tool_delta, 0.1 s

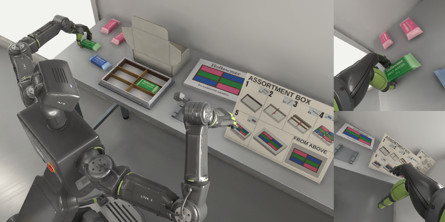R 128 1030 774, 0 100 0, 75 0 66, 96, tips 15 -12 123, 21 106 124, 4 106 125, -13 107 122, -28 104 102. L -487 1312 1604, 1 100 0, -50 0 -86, 47, tips 15 -14 124, 24 -76 126, 6 -76 125, -10 -40 66, -21 -39 59. Base. Camera 1329, -3 76 64, 100 3 0

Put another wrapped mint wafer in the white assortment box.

R500500500 L500500500500500500482t502467492i498515497m500514496r500500497l501500497 B500500500
